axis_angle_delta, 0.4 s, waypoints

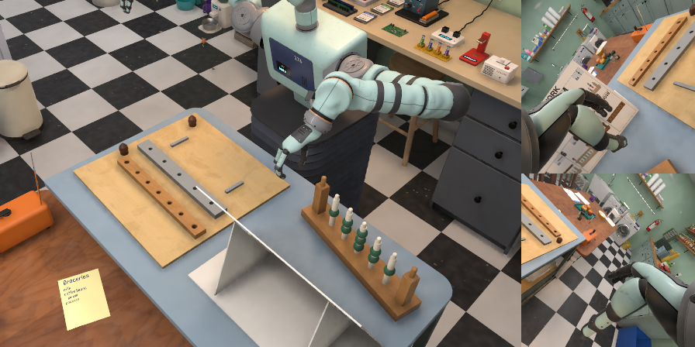R 411 -375 293, 0 0 -100, 100 0 0, 81, tips 13 -10 103, 18 89 104, 3 90 105. L 481 356 193, 2 2 -100, -99 10 -1, 47, tips 13 -9 104, 18 -69 106, 3 -70 106. Base. Camera 1132 942 993, -50 -53 -69, -75 66 4

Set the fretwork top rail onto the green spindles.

right position: 0.0 0.0 0.0
left position: 8.9 -12.5 -2.6; rotation: -0.22 0.06 0.97 2.8; gripper: 4.7; thumb: 0.0 0.0 0.0; index: 0.0 0.0 0.0; middle: 0.0 0.0 0.0
base: 0.0 0.0 0.0
